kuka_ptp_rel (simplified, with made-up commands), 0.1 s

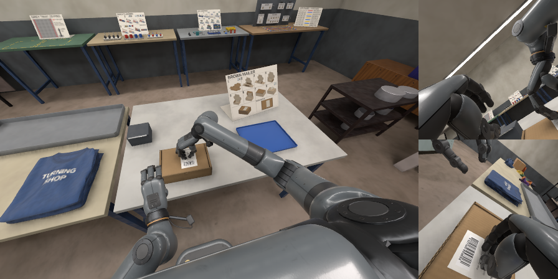R joints 33 28 -38 98 66 -75 -33, 528 -14 894, -5 0 -100, 13 99 0, 8, tips 18 38 121, 25 60 123, 6 65 123, -14 67 121. L joints -26 34 -47 144 94 55 -98, 406 101 983, 85 8 -52, -52 -7 -85, 31, tips 17 -23 124, 26 -70 124, 6 -70 125, -15 -71 121. Torso joints 708. Base. Head -14 49. Camera 125 -19 1460, 64 -16 -75, -25 -97 0

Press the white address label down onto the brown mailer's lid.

R: PTP_REL {A1 0.08, A2 0.21, A3 0.21, A4 0.89, A5 0.05, A6 -0.52, A7 0.70}
R: GRIP(22.0)
R: SET_thumb({thumb_x -0.6, thumb_y -7.0, thumb_z 1.9})
R: SET_index({index_x 0.7, index_y 4.0, index_z 1.2})
R: SET_middle({middle_x 0.0, middle_y 1.6, middle_z 0.8})
L: PTP_REL {A1 -0.03, A2 0.06, A3 0.04, A4 0.02, A5 0.00, A6 -0.01, A7 0.08}
L: GRIP(31.4)
